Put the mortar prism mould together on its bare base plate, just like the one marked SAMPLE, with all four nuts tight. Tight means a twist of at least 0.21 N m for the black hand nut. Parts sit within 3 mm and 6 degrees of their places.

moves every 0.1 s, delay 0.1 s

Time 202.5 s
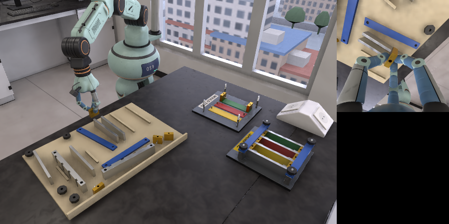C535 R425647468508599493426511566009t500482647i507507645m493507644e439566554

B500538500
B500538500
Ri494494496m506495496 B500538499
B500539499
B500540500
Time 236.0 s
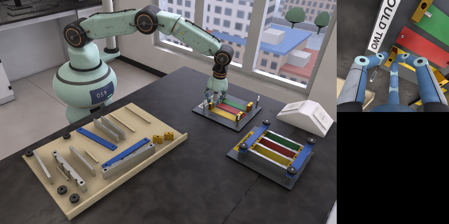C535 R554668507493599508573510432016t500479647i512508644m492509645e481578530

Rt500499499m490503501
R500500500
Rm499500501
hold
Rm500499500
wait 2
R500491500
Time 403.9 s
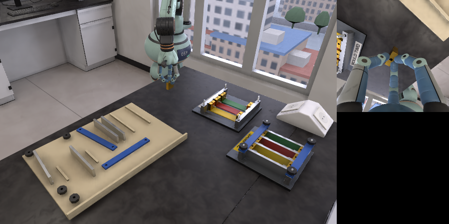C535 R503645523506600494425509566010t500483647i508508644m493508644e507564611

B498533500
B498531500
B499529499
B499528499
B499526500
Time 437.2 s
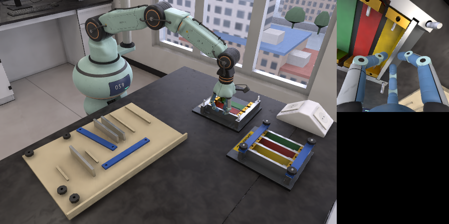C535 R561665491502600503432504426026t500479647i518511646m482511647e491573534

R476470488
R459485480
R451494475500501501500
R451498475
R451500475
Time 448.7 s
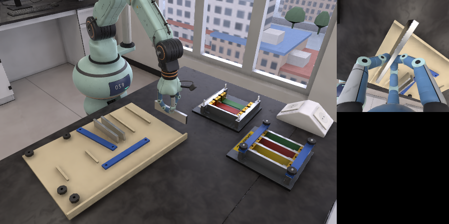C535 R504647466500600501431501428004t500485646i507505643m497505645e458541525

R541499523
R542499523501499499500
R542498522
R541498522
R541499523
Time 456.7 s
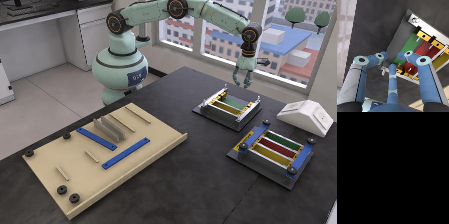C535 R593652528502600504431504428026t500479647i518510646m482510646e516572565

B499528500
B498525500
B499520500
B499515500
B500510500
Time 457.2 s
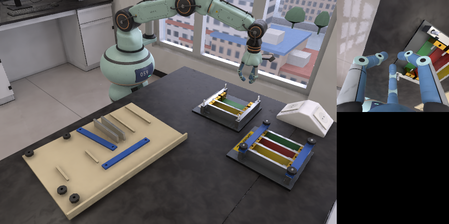C535 R601652539502600504431504428026t500479647i518510646m482510646e525572577

B500505500
hold
hold
hold
hold
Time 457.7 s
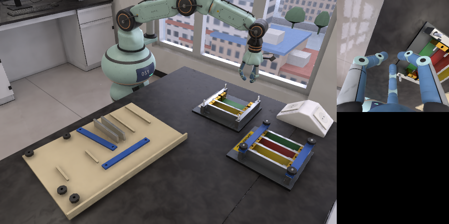C535 R602652540502600504431504428026t500479647i518510646m482510646e527572579

hold
R493496497
R484492493
R472491487
R462494483
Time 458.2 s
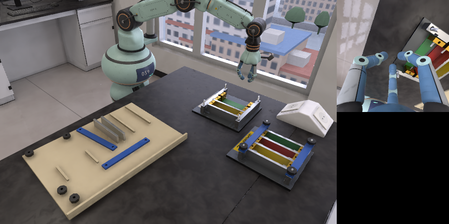C535 R598650538502600504431504428026t500479647i518510646m482510646e524568578

R454497480
R451499479499501501500
R450499478
R451500478
R452500478
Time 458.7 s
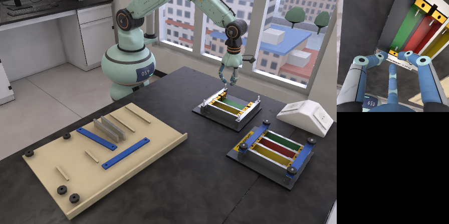C535 R572649527502600503431504428026t500479647i518510646m482510646e511550574

R451500478
R450500478
R451500478500501501500
R451499478
R451500478499500501500
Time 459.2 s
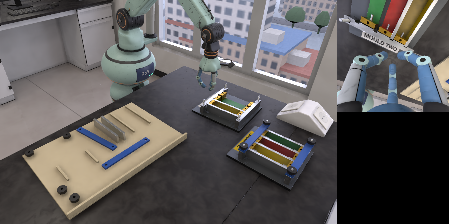C535 R545649515502600503430504429026t500479647i518510646m482510646e497541569

R450500478499500501500
R451500479
R451499478
R452500478500501501500
R451501478
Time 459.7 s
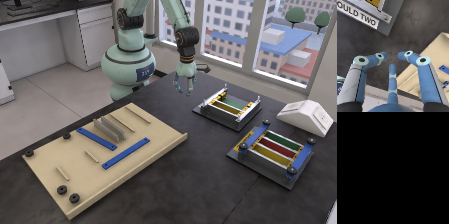C535 R518649503502600503430503429026t500479647i518510646m482510646e484537564

R451500478499500501500
R451499478
R451500479
R451500478500501501500
R451500478
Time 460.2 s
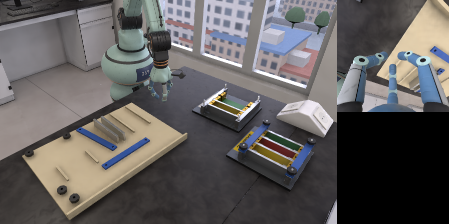C535 R491649491502600502429503429026t500479647i518510646m482510646e472537559

R451500478499500501500
R451500478499500501500
R451502478
R451504478499501501500
R452508479
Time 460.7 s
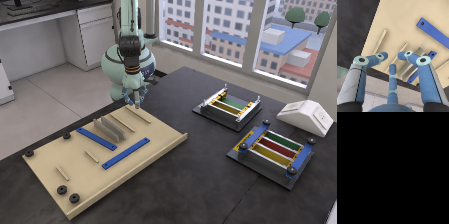C535 R464650479501600502429502430026t500479647i518510646m482510646e460540552

R453513479
R458521481
R466525485
R478524491499500501500
R490520496
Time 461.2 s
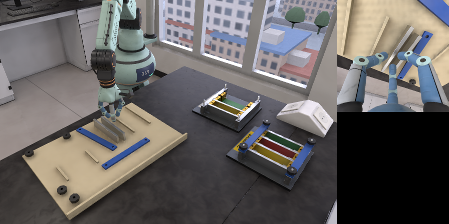C535 R441659469501600501428502430026t500479647i518510646m482510646e448551543

R497511498
hold
R500500500
hold
R500501500
R500504501
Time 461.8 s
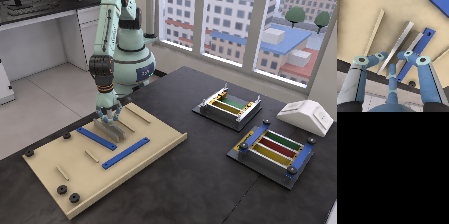C535 R440664468500600500428500430026t500479647i518510646m482510646e447555541

R500507502
R500509501
R500510501
R500508500
R500505500
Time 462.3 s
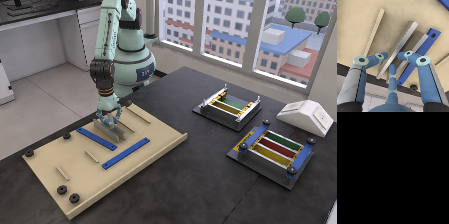C535 R440668469500600501428500430026t500479647i518510646m482510646e447556540

R500504500
R500504500
hold
hold
Rt500506499i496498500m503498500
hold
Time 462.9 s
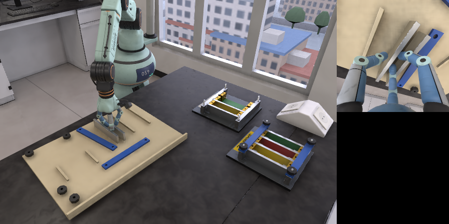C535 R440670469500600500428500430026t500479647i518510646m482510646e447557539

Rt500505500i496498500m504498500
Rt500504500i496498500m504498500
Rt500499500i496497500m504498500
Ri496497500m499500500
Ri495497500m499500500
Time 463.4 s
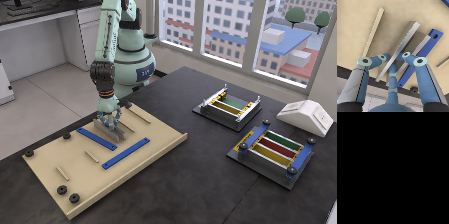C535 R440670469500600500428500430016t500485647i513508647m486508647e447557539

Ri495496500
Ri494496499
Ri494496499
Rt500504498i493495496m505497498
Rt500513494i484489488m516491491
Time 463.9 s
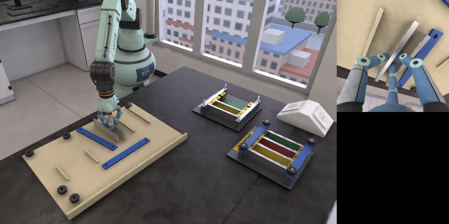C535 R440670469500600500428500430014t500482647i508506648m486508647e447557539

Rt500521489i476484479m525486483
Rt500523487i476483478m523486482
hold
hold
hold
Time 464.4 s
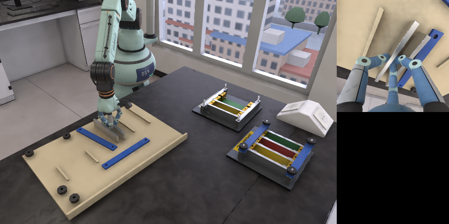C535 R440670469500600500428500430004t500485646i503505645m493505643e447558539

hold
R499498500
hold
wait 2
R500497500
R500495500
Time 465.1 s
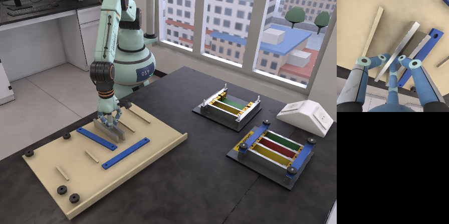C535 R439670469500600500428500430004t500485646i503505645m493505643e447558539

R500493500
R500492500
R500491500
R500488500
R500488501
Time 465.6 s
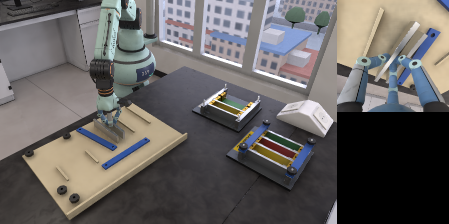C535 R440667469500600500428500430004t500485646i503505645m493505643e447556540

R500489501
hold
R500497500
hold
hold
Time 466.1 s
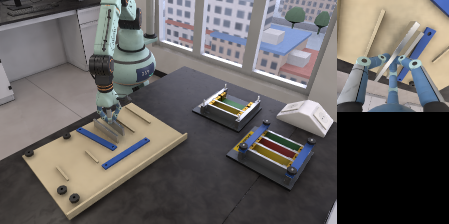C535 R440663469500600500428500430004t500485646i503505645m493505643e447554541

R500491500
R501482501
R506474502
R513470505
R525472509
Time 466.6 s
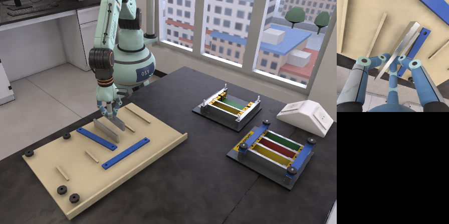C535 R441655469500600500428500430004t500485646i503505645m493505643e447551543

R536477513501500500500
R543483515501499500500
R545489516
R546494517501499499500
R546497516501499499500
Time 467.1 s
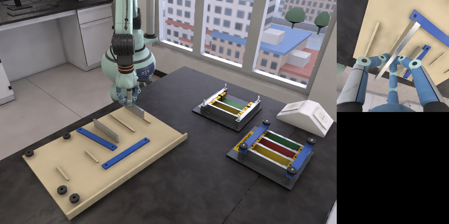C535 R462646477500600501429500430004t500485646i503505645m493505643e457541551

R546498516501499499500
R546498516
R546498517500499499500
R546498517
R547498517501499499500
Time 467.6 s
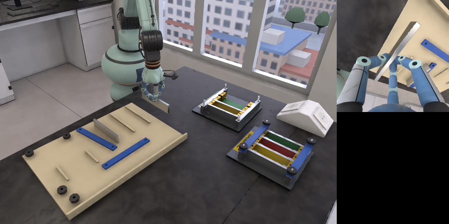C535 R488646486500600501430501428004t500485646i503505645m493505643e468538556

R546499517
R545499516501499499500
R546498516
R546498516500499499500
R546499517500498499500
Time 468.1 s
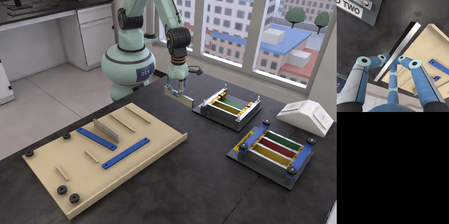C535 R513646494501600502431502427004t500485646i503505645m493505643e480539560

R546499517
R546498516
R546498516501499499500
R546499517
R546499517
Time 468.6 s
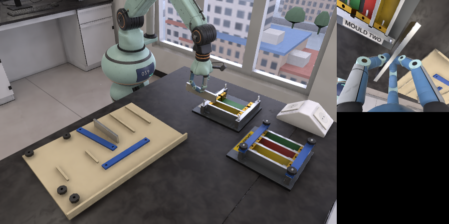C535 R539646503501600503433503426004t500485646i503505645m493505643e492543563

R545498516500499499500
R546498517
R546498516500499499500
R546498516501498499500
R546499517
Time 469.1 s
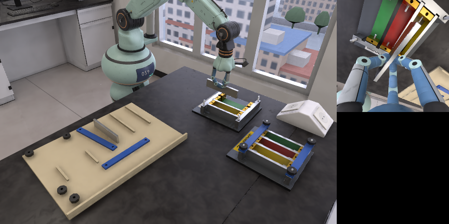C535 R564646512502600503434504425004t500485646i503505645m493505643e504550567

R545502516i477483479
R542505515500499499500
R531513511
R519519507
R508520503
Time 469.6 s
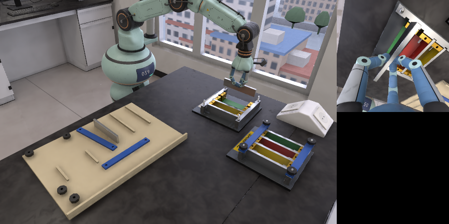C535 R585651520502600504436504423004t500485646i503505645m493505643e517566569

R501516500
R499509500
hold
hold
hold
R500499500500498500500
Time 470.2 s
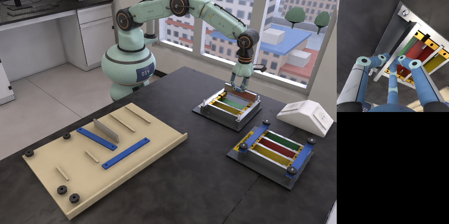C535 R587657520502600504436505423004t500485646i503505645m493505643e519570568

R500500500500497499500
R500501500
R499500500
R499501500
R500501500
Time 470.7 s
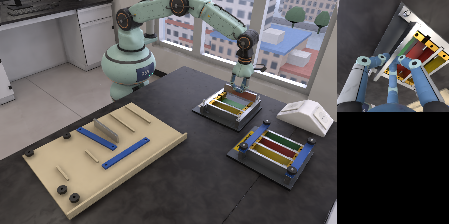C535 R587658520503600504438505422004t500485646i503505645m493505643e519570568

R500502500
R500501501
hold
R500499500
hold
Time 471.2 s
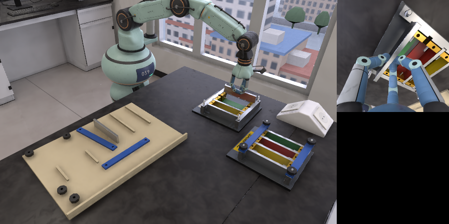C535 R587660520503600504438505422004t500485646i503505645m493505643e519571568

hold
R499501500
R499505500
R499508500
R500509500
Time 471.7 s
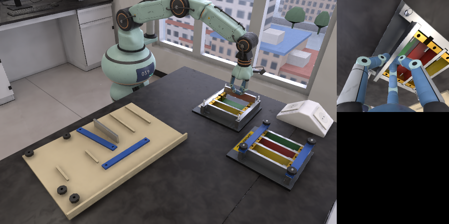C535 R586661520503600504438505422004t500485646i503505645m493505643e519572568

R500510500
R500509500
R500507500
R500506500
R499505500
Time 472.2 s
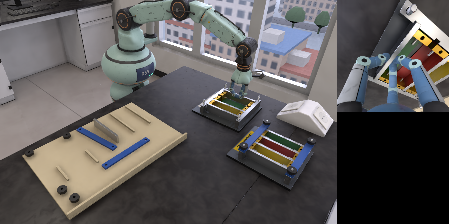C535 R587667520503600504438505422004t500485646i503505645m493505643e520575567

R499502500
hold
hold
R500501501t500512495i487491491m511493493
Rt500501500i499500500m501500500
Rt500498500i502501500m498501500
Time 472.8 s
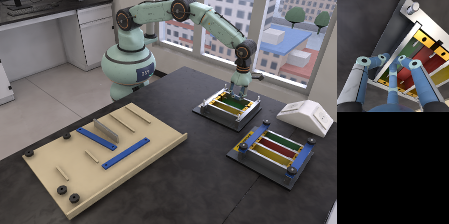C535 R587668520503600504438505422004t500485646i503505645m493505643e520576567

Rt500496500i503502500m497502500
Rt500494500i511505500m495502501
R500501500t500494500i514505501m494503502
Rt500498500m494503502
Rt500501500i506501501m495502501
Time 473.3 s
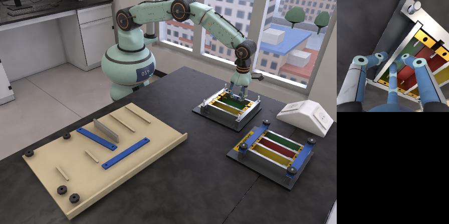C535 R587669520503600504438505422019t500478646i512510646m487508645e520576567

Rm497501501
Rm498501501
hold
hold
R500491500
R500480500
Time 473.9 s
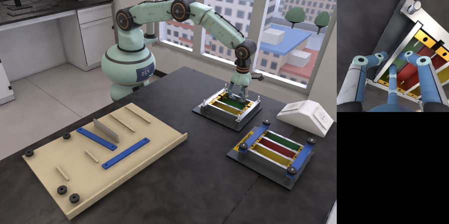C535 R586669520503600504438505422026t500479646i518511647m482510647e520576567

R498469499
R493463497
R476472491
R459485484500501501500
R451494482
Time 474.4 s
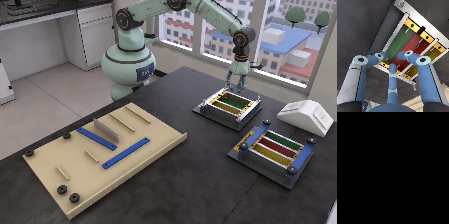C535 R579654517503600504438505422026t500479646i518511647m482511647e516565568

R450498482500501501500
R450499482
R451500482500501501500
R450500481
R451500482500501501500
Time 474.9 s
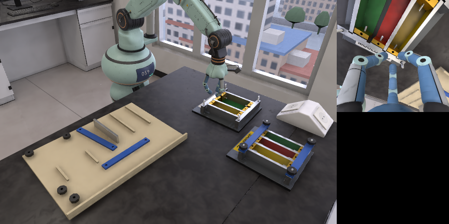C535 R551653507503600504436505423026t500479646i518511647m482511647e502551564

R451500482499501501500
R451500482499501501500
R450499482
R451499481500501501500
R450500481
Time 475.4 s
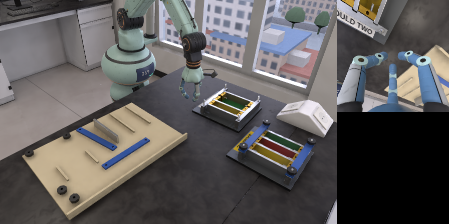C535 R524653497502600503435504424026t500479646i518511647m482511647e488544560

R450501481499501501500
R450500481499501501500
R451499482500501501500
R451499482500501501500
R450500482499501501500
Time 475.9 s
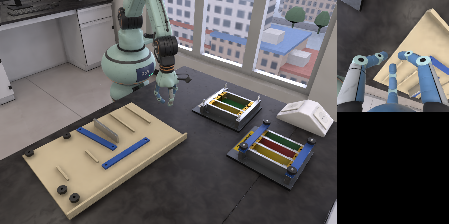C535 R497653487502600503433503426026t500479646i518511647m482511647e476542555

R450500482499501501500
R450500481
R451500481500501501500
R451501482
R450501482499501501500
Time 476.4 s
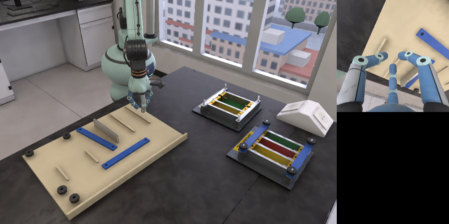C535 R469653477501600502432502427026t500479646i518511647m482511647e463544550

R451501482
R450504482499501501500
R452508482
R456514483500501501500
R463519486
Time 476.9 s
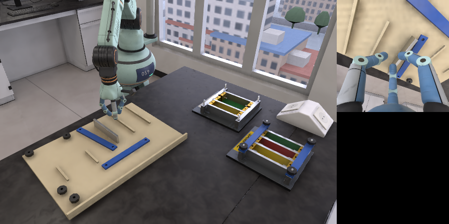C535 R442655467500600501431501428026t500479646i518511647m482511647e449550543

R476520491
R487518496499501500500
R495511499
hold
hold
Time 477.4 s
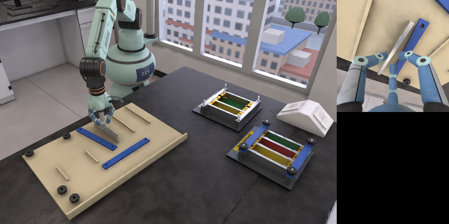C535 R433663464500600501430501429026t500479646i518511647m482511647e443559539

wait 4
R500501499
hold
hold
hold
R500504501
